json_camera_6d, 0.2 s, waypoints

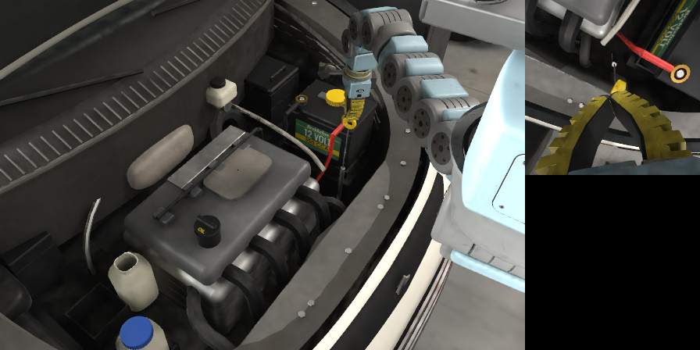R 237 -159 1257, 2 69 73, -10 -72 68, 0. Base. Camera 1135, -2 -69 -73
{"arm": {"position": [0.237, -0.159, 1.257], "rotation": [-0.995, 0.086, -0.054, -0.100, -0.723, 0.684], "gripper": 0.000}, "base": [0.000, 0.000, 0.000]}

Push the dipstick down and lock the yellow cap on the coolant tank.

{"arm": {"position": [0.237, -0.146, 1.270], "rotation": [-0.995, 0.086, -0.054, -0.100, -0.723, 0.684], "gripper": 0.000}, "base": [0.000, 0.000, 0.000]}
